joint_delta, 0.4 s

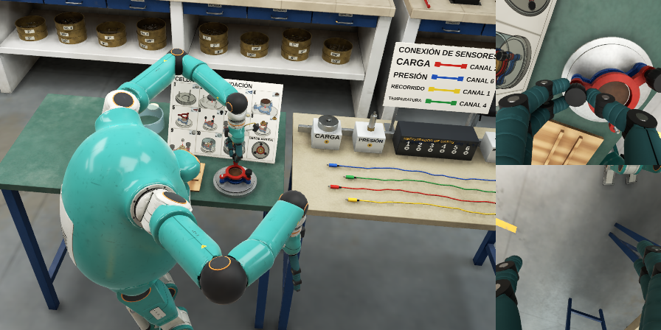R joints 65 111 -54 130 107 -81 -52, 296 -383 162, 0 0 -100, 0 100 0, 126, tips 0 -75 146, 12 74 147, -12 74 147. L joints 85 61 -74 117 -91 85 -25, 396 164 86, 2 1 -100, -15 -99 -1, 16, tips 0 16 146, 12 -18 147, -12 -17 146. Torso joints 485. Base. Camera -185 -1083 1260, 34 67 -66, 91 -42 4

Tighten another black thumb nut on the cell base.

R500499500499500499500500i500500500m500500500 L489509511505498492084485t500492497i500508498m500505499 B500500500
